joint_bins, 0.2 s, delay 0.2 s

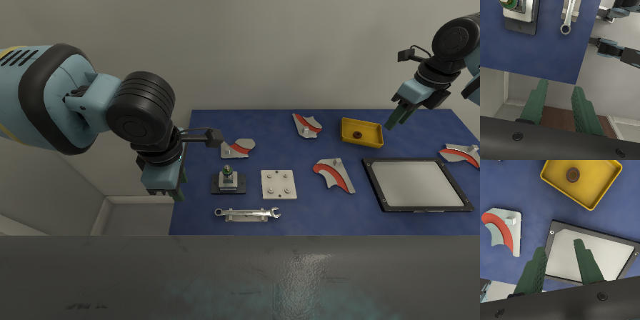R joints 87 55 -67 83 80 -98 -3, 517 -404 163, 0 0 -100, 48 -88 0, 37. L joints 108 37 -98 129 90 -84 0, 327 124 160, 0 0 -100, -100 1 0, 32. Torso joints 497. Base. Head 0 54. Camera 113 0 552, 59 0 -81, 0 -100 0

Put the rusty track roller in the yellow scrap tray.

128 128 128 128 128 128 128 85 128 128 128 128 128 128 128 75 128 128 128 128 128 128
